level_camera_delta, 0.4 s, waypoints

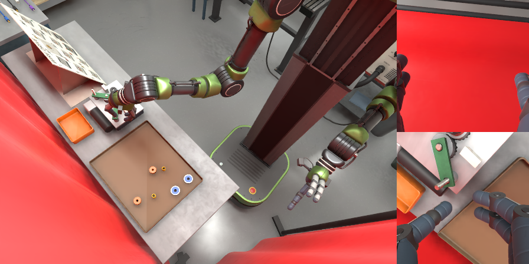R -249 878 483, -24 97 3, 97 24 -3, 26, tips 0 -22 146, 12 20 146, -12 21 146. L 384 788 141, -66 -7 -75, -5 100 -5, 126, tips 0 75 145, 12 -74 147, -12 -74 147. Base. Camera 1857, 6 90 43, 100 -7 0

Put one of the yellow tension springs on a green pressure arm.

R620530375495536482501i500500500m500499500 L500500500500500500500i500500500m500500500 B500500500
